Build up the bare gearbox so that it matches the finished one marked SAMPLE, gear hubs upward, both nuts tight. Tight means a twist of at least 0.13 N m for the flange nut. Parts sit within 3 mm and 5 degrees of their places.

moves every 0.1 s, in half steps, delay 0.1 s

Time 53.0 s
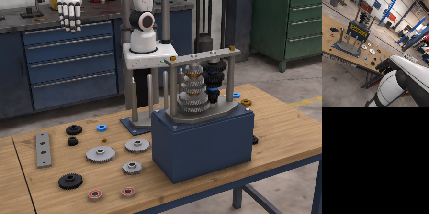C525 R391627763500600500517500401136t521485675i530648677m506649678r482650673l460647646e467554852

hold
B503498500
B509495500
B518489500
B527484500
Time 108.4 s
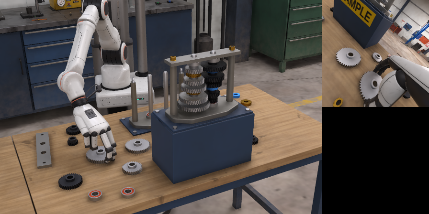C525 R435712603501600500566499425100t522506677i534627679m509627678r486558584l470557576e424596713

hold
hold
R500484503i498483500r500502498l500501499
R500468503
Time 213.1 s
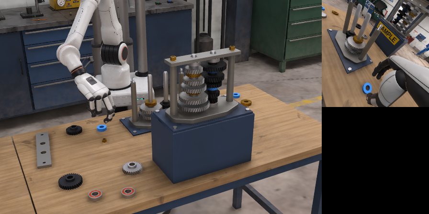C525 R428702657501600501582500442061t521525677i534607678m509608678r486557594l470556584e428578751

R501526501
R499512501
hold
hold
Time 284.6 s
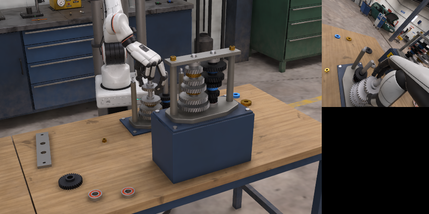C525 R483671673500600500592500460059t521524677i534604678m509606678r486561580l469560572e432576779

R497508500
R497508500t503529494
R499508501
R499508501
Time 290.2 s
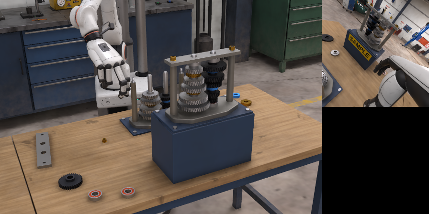C525 R448656624501600501565500424102t521505677i533628679m509628678r486557594l470555584e432578747

R456526423497524500500
R456526423496524502500
R457526425496524502500
R459526426496522502500
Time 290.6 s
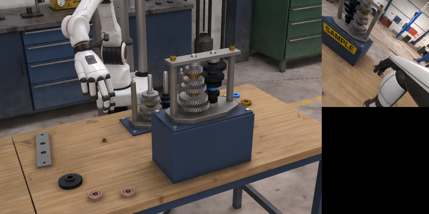C525 R438662606501600501549500413102t521505677i533628679m509628678r486557594l470555584e430583734

R457526425496520502500
R459528426496518502500
R459532426496516502500
R461540426496514502500
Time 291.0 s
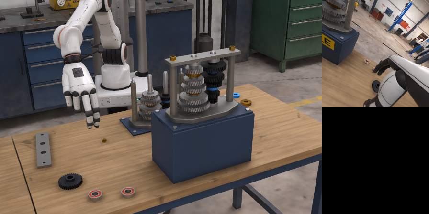C525 R428668590501600501535501406102t521505677i533628679m509628678r486557594l470555584e427591720

R464546429496512502500
R472554432
R475558435
R477562442
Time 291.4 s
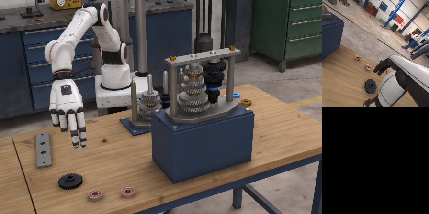C525 R420679574501600501528501404102t521505677i533628679m509628678r486557594l470555584e423603705

R480568447
R485570457
R489570467
R494562479
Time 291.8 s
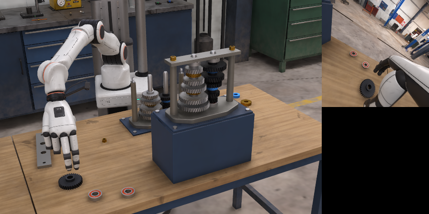C525 R415694562501600501528501404102t521505677i533628679m509628678r486557594l470555584e420619694

R499554489
R501538496
R501528499
hold
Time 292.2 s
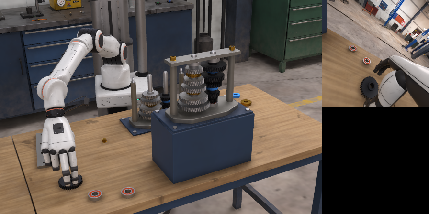C525 R414706559501600500528500404102t521505677i533628679m509628678r486557594l470555584e419626690

R501502501
hold
hold
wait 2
R502496504
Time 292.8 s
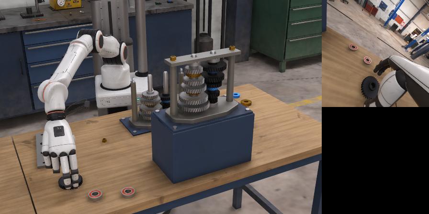C525 R414708559500600499528499404102t521505677i533628679m509628678r486557594l470555584e419626690

hold
hold
hold
R499502501
R496508502
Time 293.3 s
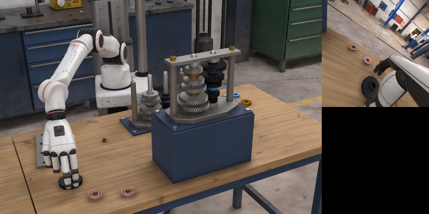C525 R415708559500600499528499404102t521505677i533628679m509628678r486557594l470555584e419625690

R496510502
R499510501
R501512501
R501510501
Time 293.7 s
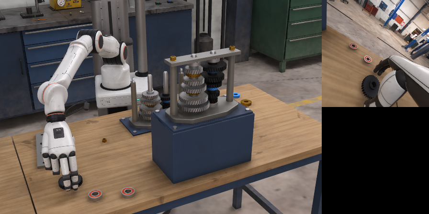C525 R414710559500600499528499404102t521505677i533628679m509628678r486557594l470555584e419626690

R500506503
R500502503
R500502503
R500502503
